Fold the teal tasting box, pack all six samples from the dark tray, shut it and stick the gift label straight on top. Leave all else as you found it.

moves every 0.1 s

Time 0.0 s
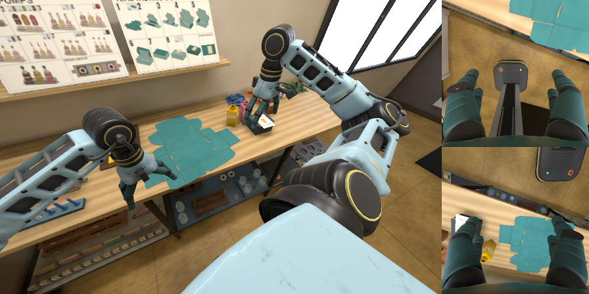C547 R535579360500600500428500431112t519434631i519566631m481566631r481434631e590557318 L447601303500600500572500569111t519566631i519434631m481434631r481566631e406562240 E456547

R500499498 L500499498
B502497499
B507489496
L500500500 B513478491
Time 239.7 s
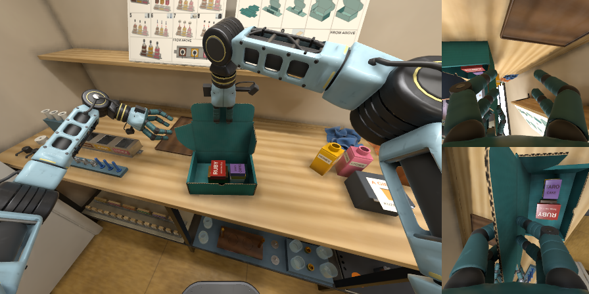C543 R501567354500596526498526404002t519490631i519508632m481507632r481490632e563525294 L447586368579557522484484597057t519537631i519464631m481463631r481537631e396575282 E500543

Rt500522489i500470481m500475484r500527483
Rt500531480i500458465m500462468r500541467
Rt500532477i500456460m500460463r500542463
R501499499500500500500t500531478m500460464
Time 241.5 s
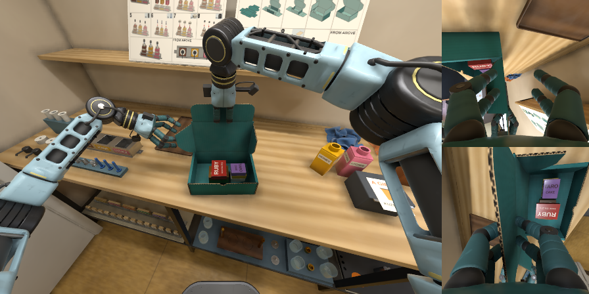C543 R501567353500597526499526403000t518493630i519505631m481506630r481494630e563525294 L458587356579557523483484597057t519537631i519463631m481466631r481537631e391578275 E500543

L525503473m500497500
L531500483m500495500
L535497491m500494500
L539495499m500493500
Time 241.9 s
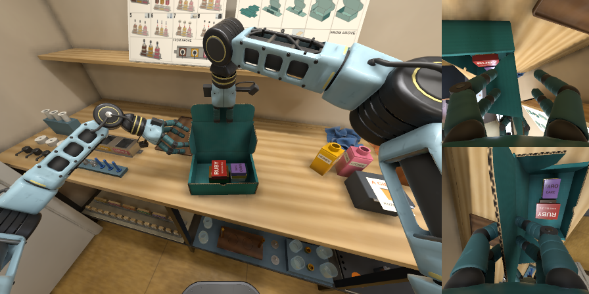C543 R501567354500597526499526403000t518493630i519505631m481506630r481494630e563525294 L467587351579557523483484597057t519537631i519463631m481465631r481537631e390580273 E500543

L538494505m500493500
L529496506
hold
hold
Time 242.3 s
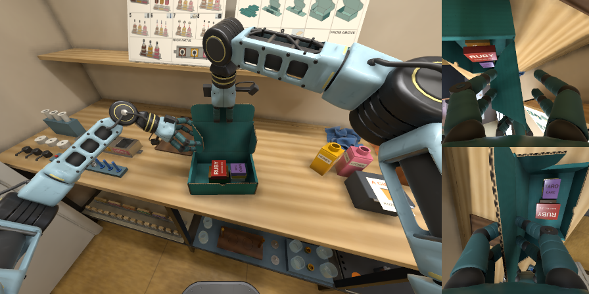C543 R501567354500597526499526403000t518493630i519505631m481506630r481494630e562525294 L476586352579557522484484597057t519537631i519463631m481460631r481537631e395580278 E500543

Rt500531479m500460464 Lm500500501
L501499499m500501501
Lm500502501
L503499499t500495500i500505500m500504500r500495500
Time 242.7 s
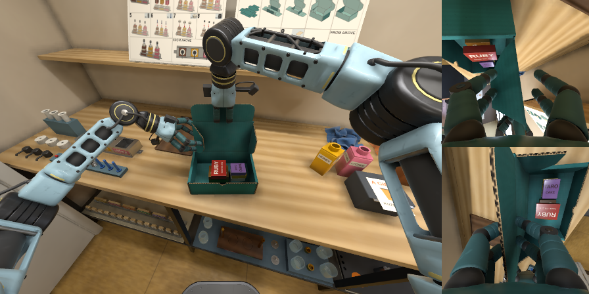C543 R501567354500597526499526403000t518493630i519505631m481506630r481494630e562525294 L476586353579556522484484597057t519537631i519463631m481460631r481537631e395580278 E500543

L505500498m500505500
L508500498t500495500i500505500
L509500498t500495500i500505500m500499500r500495500
L509500498t500495500i500505500r500495500
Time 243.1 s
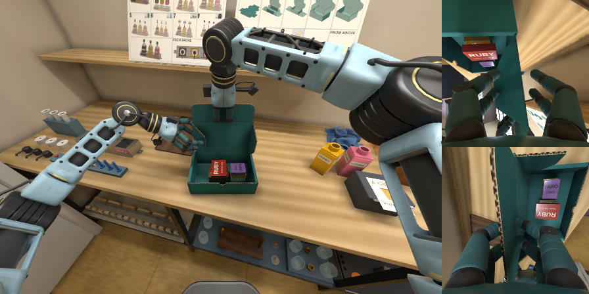C543 R501567354500597526499526403000t518493630i519505631m481506630r481494630e562525294 L477586352579556522484484597046t519531631i519468631m481463631r481532631e395580279 E500543

L508500498t500495500i500505500r500495500
L506500499t500495500i500505500r500494500
L506500500t500495500i500505500r500494500
L505500500t500495500i500506500r500494500
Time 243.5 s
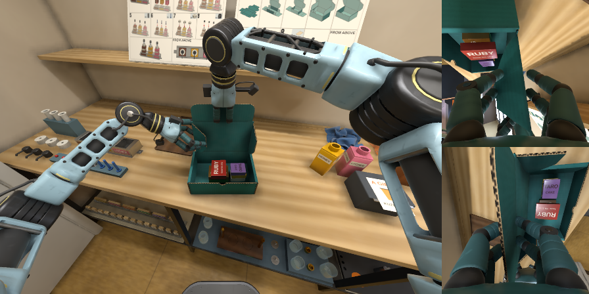C543 R501567354500597526499526403000t518493630i519505631m481506630r481494630e562525294 L480586352579557522484484597033t519524631i519475631m481460631r481525631e396581279 E500543

L506500500t500495500i500506500r500494500
L505500500t500495500i500506500r500494500
L505500501t500495500i500506500r500494500
L505500501t500495500i500501500r500494500
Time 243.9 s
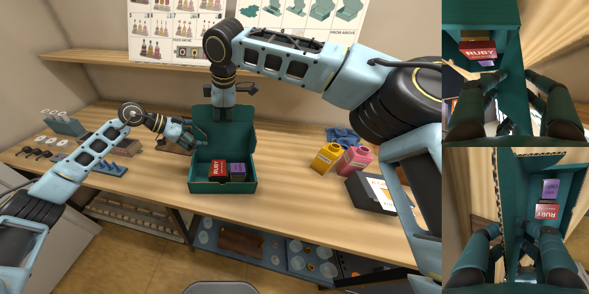C543 R501567354500597526499526403000t518493630i519506631m481506630r481494630e562525294 L481587353579557522484484597023t519519631i519480631m481460631r481519631e397581280 E500543

L505500501t500495500r500494500
L505500501t500495500r500494500
L505500501t500501500r500494500
Lt500489495i500520492m500520497r500482491
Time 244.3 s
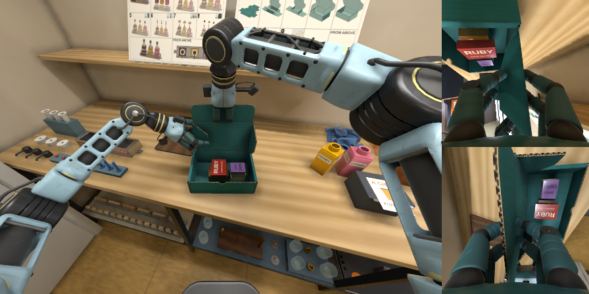C543 R501567354500597526499526403000t518494630i519506631m481506630r481494630e562525294 L482587353579557522483485597019t519515631i519480631m481461631r481513632e398581281 E500543

Lt500478488i500537480m500540488r500466478
L502499499t500470480i500546466m500552476r500457464
Lt500477485i500536473m500538480r500463468
Lt500479486m500523488r500464469
Rt500530479m500460463 Lt500480487m500522489
L501498498t500484491i500528482m500517492r500471479
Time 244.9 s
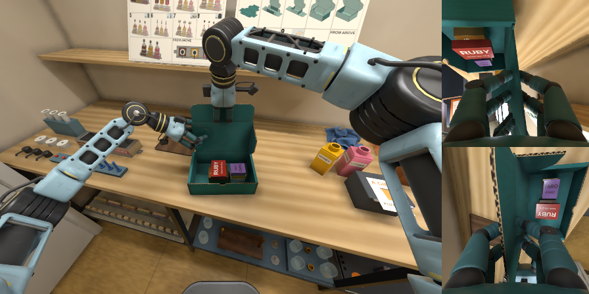C543 R501567353500597526499526403000t518493630i519506631m481506630r481494630e562525294 L483587354579557522483485597000t519506627i519490628m481487626r481506628e399581281 E500543

L499496498t500494497i500511495m500506497r500489494
L496493497t500501500i500499500m500499500r500501500
L493491497t500503500i500497500m500497500r500503500
L490490497t500505500i500495500m500496500r500504500
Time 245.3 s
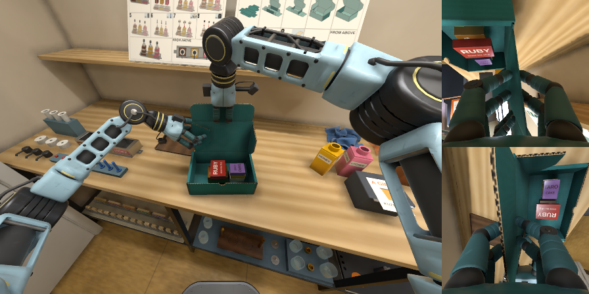C543 R501567353500597526499526403000t518493630i519505631m481506630r481494630e562525294 L481585353579557522483485597006t519510628i519487628m481485626r481510629e398580281 E500543

L483493498t500522502i500480502m500478503r500523501
L475496498t500531502i500476502m500469503r500532500
L470498498t500528502i500480502m500467502r500529500
L467499497t500512501i500489501m500472500r500513500
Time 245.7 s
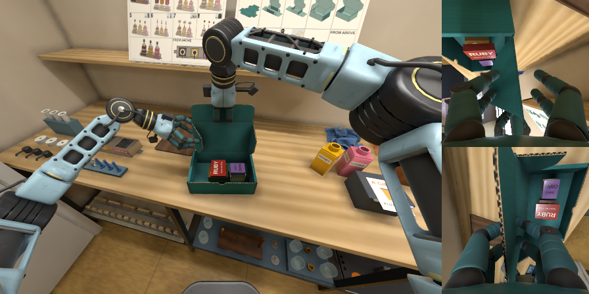C543 R501567354500597526498526403000t518494630i519506631m481506630r481494630e562525294 L473584353579556523483484597057t519539630i519466630m481455630r481538630e395579278 E500543

L467499497t500500501m500488500r500502501
L468500495498499501500m500503501
L475499486486492500500m500511501
L483499474472484499500i500499500m500514501
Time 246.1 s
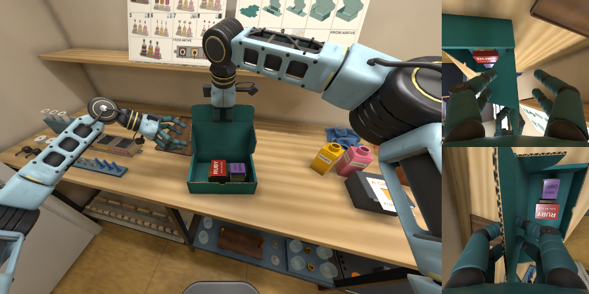C543 R501567354500597526498526403000t518494630i519506631m481506630r481494630e562525294 L463584351578558522479492597057t519537631i519464631m481453631r481538631e390578274 E500543

L490501465462478498500m500512501
L494504461458475498500
L497510462457473498500
L500516464457472499500m500502500
